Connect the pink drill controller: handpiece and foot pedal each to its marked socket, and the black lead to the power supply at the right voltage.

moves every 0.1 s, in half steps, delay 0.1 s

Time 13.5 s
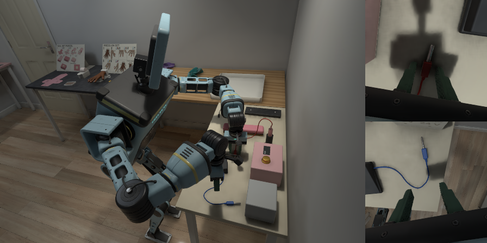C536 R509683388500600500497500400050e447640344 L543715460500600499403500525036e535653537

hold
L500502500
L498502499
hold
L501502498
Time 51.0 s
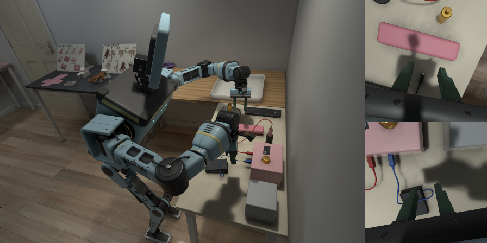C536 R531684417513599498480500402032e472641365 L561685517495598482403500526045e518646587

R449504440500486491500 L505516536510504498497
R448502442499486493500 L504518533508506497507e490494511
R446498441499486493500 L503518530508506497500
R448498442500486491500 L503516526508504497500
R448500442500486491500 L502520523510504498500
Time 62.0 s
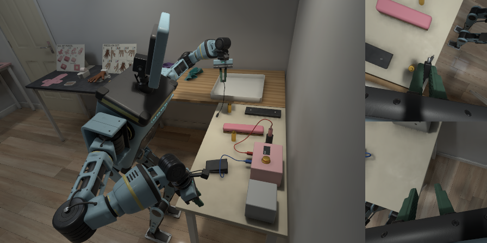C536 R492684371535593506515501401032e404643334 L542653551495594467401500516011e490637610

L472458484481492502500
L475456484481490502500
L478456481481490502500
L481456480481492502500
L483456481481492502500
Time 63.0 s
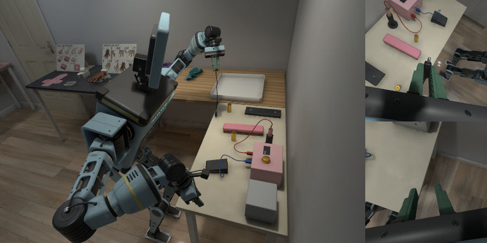C536 R492684371535593506515501401032e404643334 L531629542501578437400500499011e484636613

L498452481483490499500
L500452482485492499500
L501456483487492500500
L501462485487492500500
L502470487489494499500
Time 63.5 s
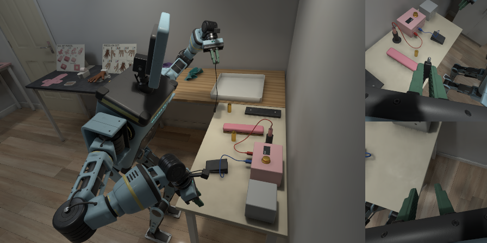C536 R492684371535593506515501401032e404643334 L531617537507568427401500490011e486635611

L502478490492496498500
L503486493
L502492496496498500500
L501496498
hold
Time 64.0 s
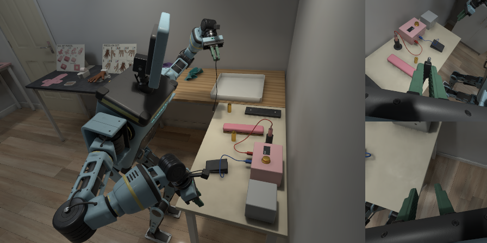C536 R492684371535593506515501401032e404643334 L532612535510564424401500487011e488635611

hold
hold
hold
hold
hold
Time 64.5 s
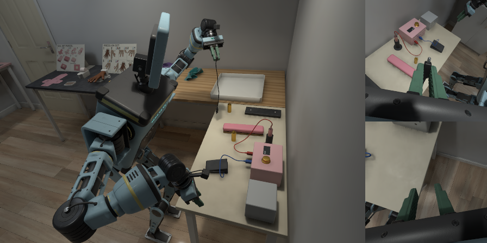C536 R492684371535593506515501401032e404643334 L532612535510564424401500487011e488635611

hold
hold
hold
hold
hold
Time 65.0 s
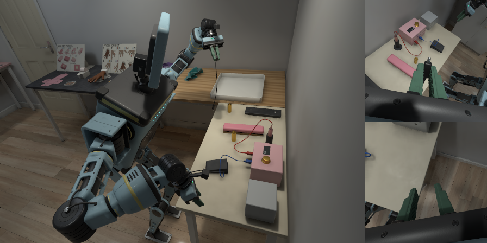C536 R492684371535593506515501401032e404643334 L532612535510564424401500487011e488635611

hold
hold
hold
hold
hold
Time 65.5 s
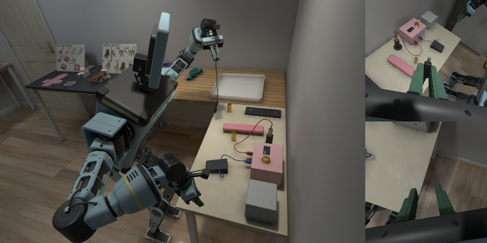C536 R492684371535593506515501401032e404643334 L532612535510564424401500487011e488635611

hold
hold
hold
hold
hold
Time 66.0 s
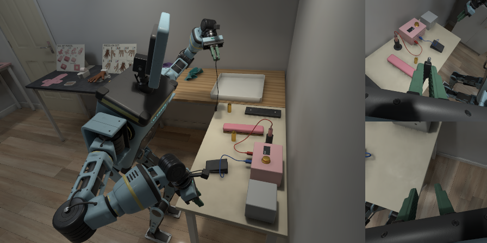C536 R492684371535593506515501401032e404643334 L532612535510564424401500487011e488635611

hold
hold
hold
hold
hold
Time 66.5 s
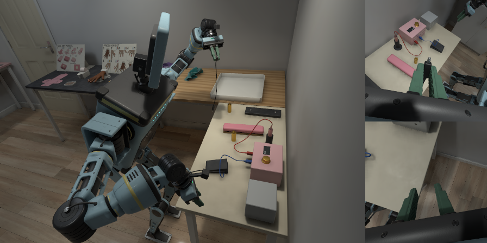C536 R492684371535593506515501401032e404643334 L532612535510564424401500487011e488635611

hold
hold
hold
hold
hold
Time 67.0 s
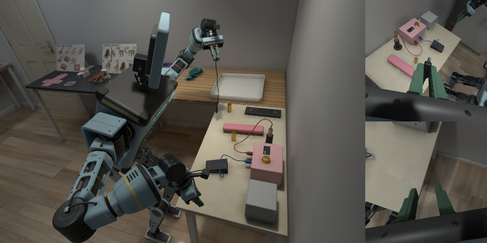C536 R492684371535593506515501401032e404643334 L532612535510564424401500487011e488635611

hold
hold
hold
hold
hold
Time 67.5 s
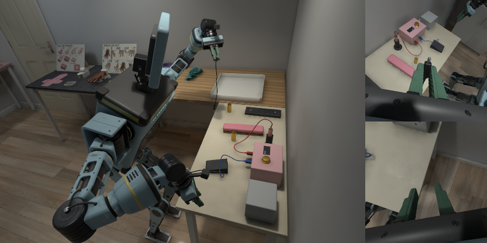C536 R492684371535593506515501401032e404643334 L532612535510564424401500487011e488635611

hold
hold
hold
hold
hold
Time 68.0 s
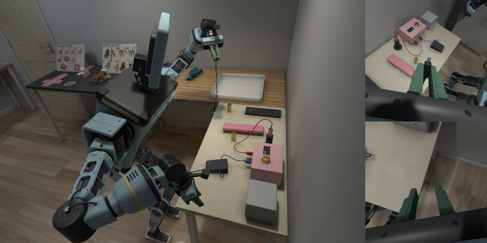C536 R492684371535593506515501401032e404643334 L532612535510564424401500487011e488635611

hold
hold
hold
L499500497
L498500495
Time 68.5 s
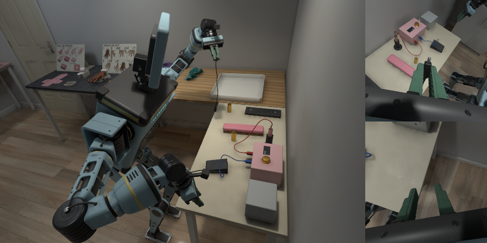C536 R492684371535593506515501401032e404643334 L532612535510564424401500487011e488635611

L496498489
L496498485
L495498478500498500500
L493496472
L491496467498498499500
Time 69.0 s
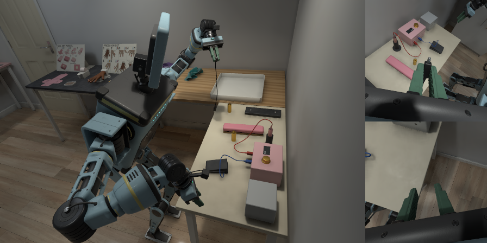C536 R492684371535593506515501401032e404643334 L530612531511564424401500486011e489635610

L491496463498496499500
L488496455
L486496449498496499500
L485496444498496499500
L484496441498496499500
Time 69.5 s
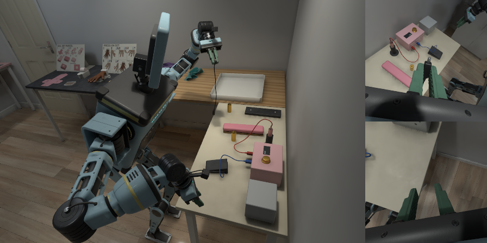C536 R492684371535593506515501401032e404643334 L527611519514563424402500482011e495634607

L483496437498496499500
L484496435497494501500
L485494433e540482466
L485494433498496499500
L485496433498494499500
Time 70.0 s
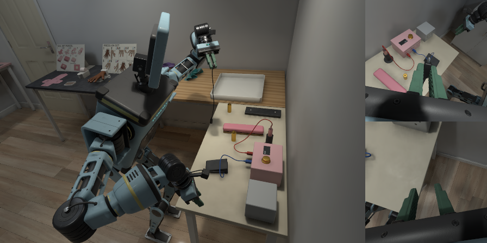C536 R492684371535593506515500401032e404643334 L523610502517562423402500479011e506631599

L485500433498494499500
L485498433498496499500
L483498434500496500500
L484498435500496500500
L484498435500496500500e529470448
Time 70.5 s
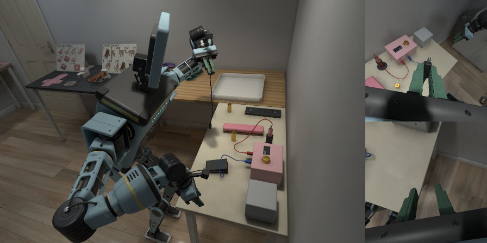C536 R492684371535593506515501401032e404643334 L519609484521562424404500474011e518625585

L484500435500494500500
L483500437498494499500
L483500434498496499500
L484500435500496500500
L486498436500494500500
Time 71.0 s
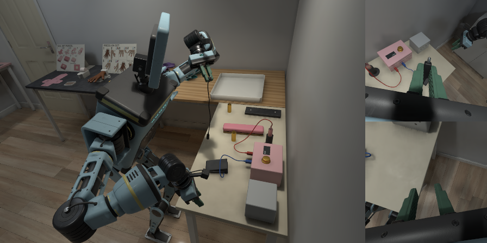C536 R492684371535593506515500401032e404643334 L514609466524561425405500469011e525617570

L489500435e509468438
L487500434500496500500
L487500434498494499500
L488498432498494499500
L488498432500496500500
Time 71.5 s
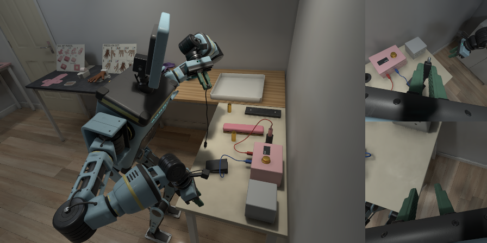C536 R492684371535593506515500401032e404643334 L511609448528561426406500465011e528609552

L491500434500496500500
L493502435498494499500
L494502433498494499500
L493502430500494500500e486478436
L492504428500494500500
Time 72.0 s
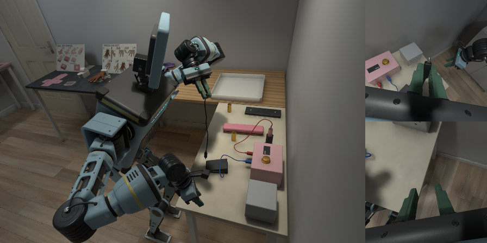C536 R492684371535593506515500401032e404643334 L509610432531561427408500461011e527604534

L492504428498494499500
L496504429498494499500
L502504435500494500500
L509504440500494500500
L513506444500494500500
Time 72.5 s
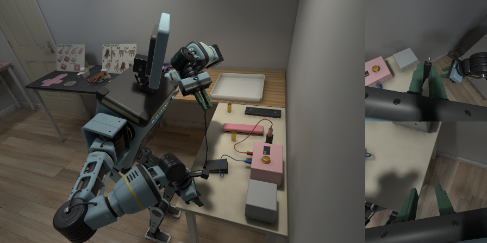C536 R492684371535593506515500401032e404643334 L508611411536562430411500455011e523601516

L517508450502494501500e485496457
L520512454502494501500
L519510460502494501500
L519512465
L517510468500496500500
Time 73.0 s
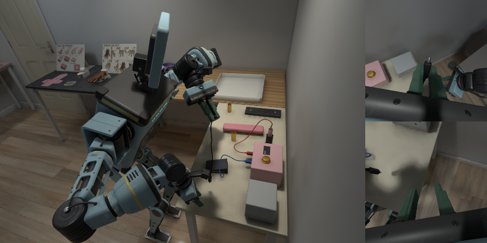C536 R492684371535593506515501401032e404643334 L512614398539563433413500450011e519601504

L517510473
L515508478502498501500
L511508485501498503500
L509506491
L507502494
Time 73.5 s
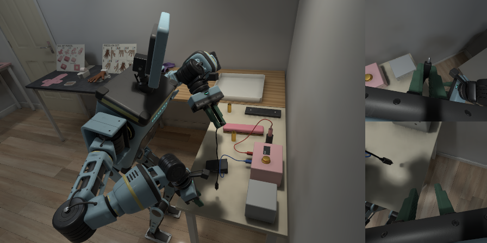C536 R492684371535593506515501401032e404643334 L516616392540564434415500448011e517603498

hold
hold
hold
hold
hold
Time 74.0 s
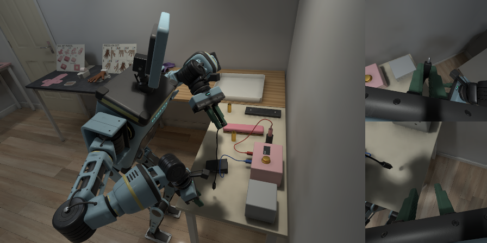C536 R492684371535593506515501401032e404643334 L517616392540564434415500448011e517603498

hold
hold
hold
hold
hold
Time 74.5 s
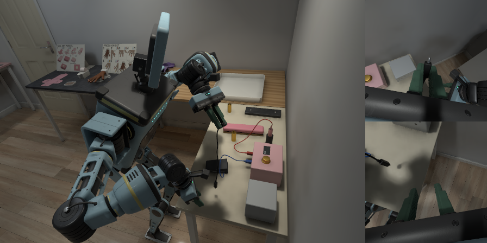C536 R492684371535593506515501401032e404643334 L517616392540564434415500448011e517603498

hold
hold
hold
hold
hold
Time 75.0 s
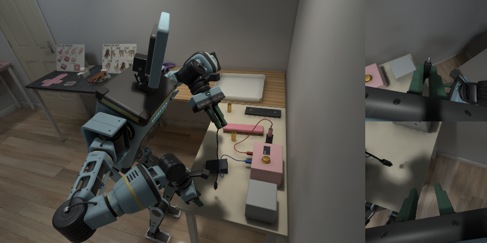C536 R492684371535593506515501401032e404643334 L517616392540564434415500448011e517603498

hold
hold
L501502498
L504502495
L510504494502498501500
L513506491
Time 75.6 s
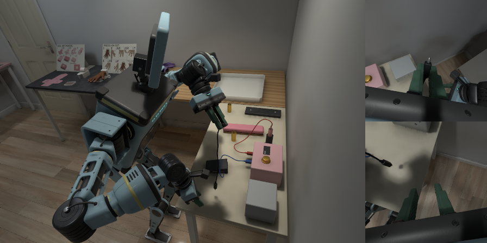C536 R492684371535593506515501401032e404643334 L518616391540564434415500448011e517603498

L515508487
L518510484500498500500
L524514483502498501500
L524518483502498501500
L519522487502496501500e494504488
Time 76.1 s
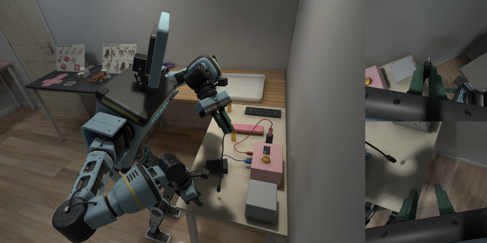C536 R492684371535593506515501401032e404643334 L523619387540565436416500446011e516606494

L515524492502496501500
L507526499504496502500
L502530505507496503500
L495538511506494505500
L491540514506494505500
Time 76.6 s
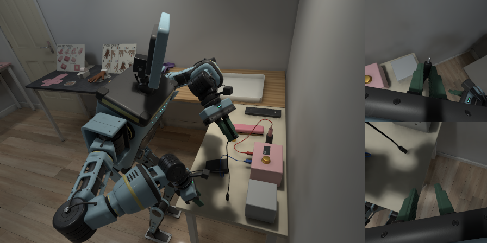C536 R492684371535593506515501401032e404643334 L525627386541569440418500443011e516608492

L490542517506496505500
L487542518508496506500
L487542518508494506500
L488542516508492506500
L490540517506492505500e505504504
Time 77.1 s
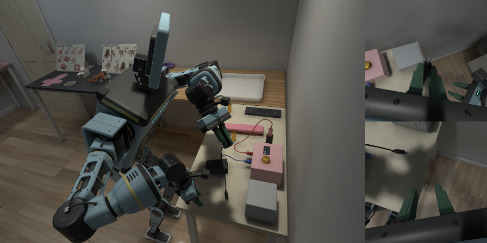C536 R492684371535593506515501401032e404643334 L522638391541574447421500439011e518611493

L491538520506494505500
L492536523508492506500
L493538523507492508500
L493536523507492508500
L497536525508492506500
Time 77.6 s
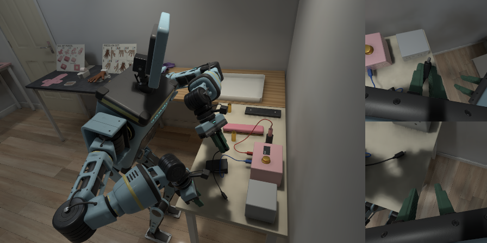C536 R492684371535593506515501401032e404643334 L520649396540580455425499433011e520614494

L498536523508492506500
L500538522508492506500
L501538521507492508500
L503536521507492508500e507510508
L505536522507492508500
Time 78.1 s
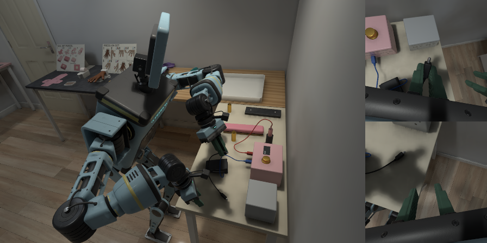C536 R492684371535593506515501401032e404643334 L520657402538585463430500428011e522618496

L505534522507492508500
L507534523507490508500
L508532521506490507500
L508532520506492507500
L508530520506492507500
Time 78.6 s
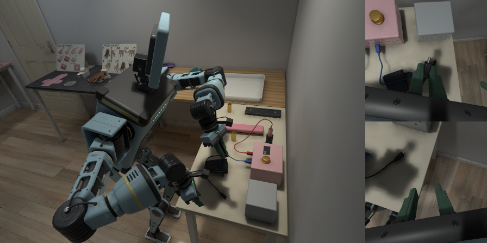C536 R492684371535593506515501401032e404643334 L521667408535589471436500423011e524621497

L510526516504494506500
L509522513505494504500
L508516511
L506510507503496504500
L504506506
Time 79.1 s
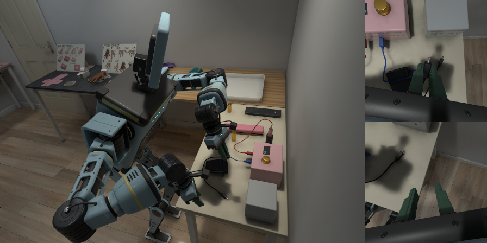C536 R492684371535593506515501401032e404643334 L524674412532592477441500419011e526625499

L503504504
hold
hold
hold
L504502502502498501500
L505506504e499494502
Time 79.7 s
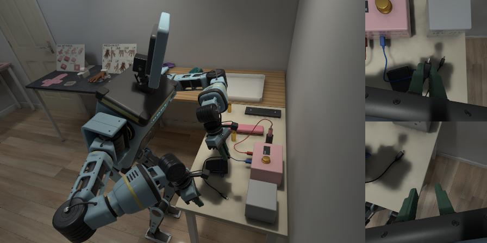C536 R492684371535593506515501401032e404643334 L524674413531593478442500419011e526626500

L506512505503498504500
L511516510502496505500
L516522512503494508500
L517530515505494509500
L519532516506492510500
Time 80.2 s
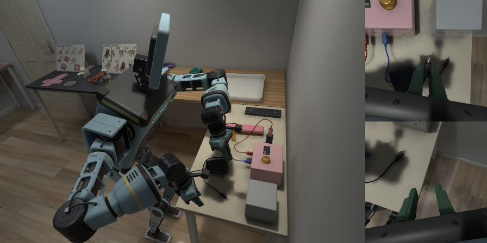C536 R492684371535593506515501401032e404644334 L527678415528594481445499417011e527627501

L522532515506492510500
L523534513506492510500
L521534512505492509500
L521534512505492509500
L521534512506492510500
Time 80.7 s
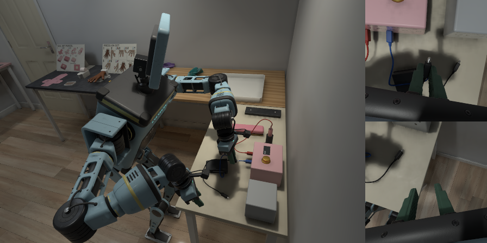C536 R492684371535593506515501401032e404644334 L533688419520597489452499413011e529633502

L521534512506492510500
L521534512505492509500
L522536510505492509500e500516500
L522536510504492511500
L521534508504492511500
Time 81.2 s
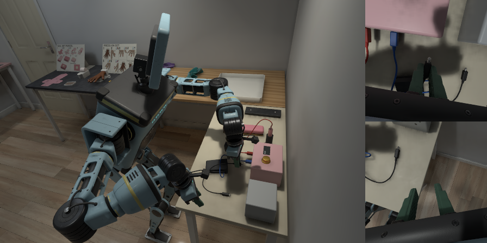C536 R492684371535593506515501401032e404644334 L539697422511599495458500409011e529639502

L521534508505492509500
L522534506505494509500
L520530505503494508500
L517526501502494505500
L513520500503496504500
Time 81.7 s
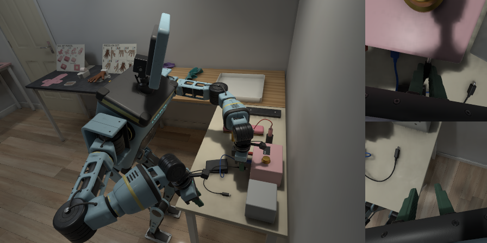C536 R492684371535593506515501401032e404644334 L544706424503600499464500407011e528645500

L510514498501500503500
L507506499
L504502500500500500500
hold
hold
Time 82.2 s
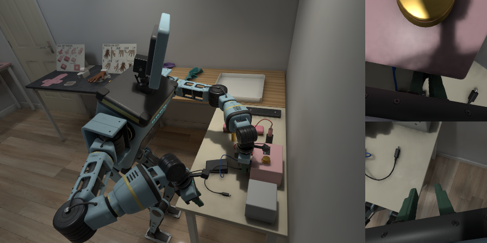C536 R492684371535593506515501401032e404644334 L546709423501600500465500406011e527647498

hold
hold
L501498498
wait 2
L503500499
L504500497
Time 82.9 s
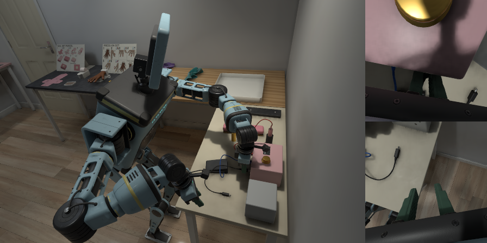C536 R492684371535593506515501401032e404644334 L546709423501600500465500406011e527647498

L504500497
hold
L503500499
L504500497
L505500498
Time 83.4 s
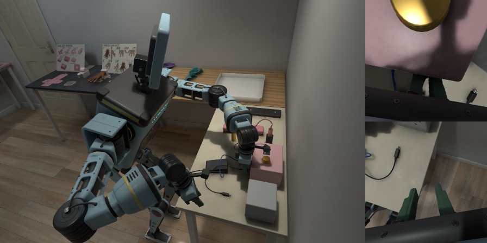C536 R492684371535593506515501401032e404644334 L547709423501600500465500406011e526647497

L505500498500500500500
L505500498
L505502498
hold
L505502498
L500500500500500500500
hold
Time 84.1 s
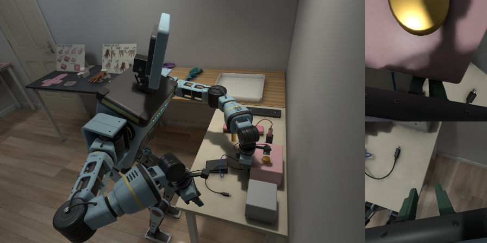C536 R492684371535593506515501401032e404644334 L548709422501600500465500406011e526647496

hold
hold
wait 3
L503502499
hold
L504502500
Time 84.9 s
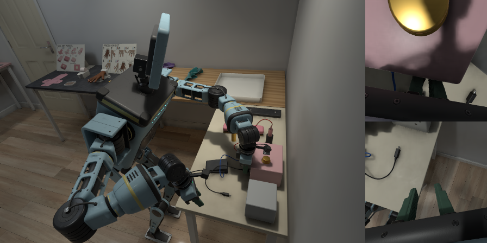C536 R492684371535593506515501401032e404644334 L548709422500600500465500406011e526647496

L507502499
hold
L507502499
L510502498
L511500496
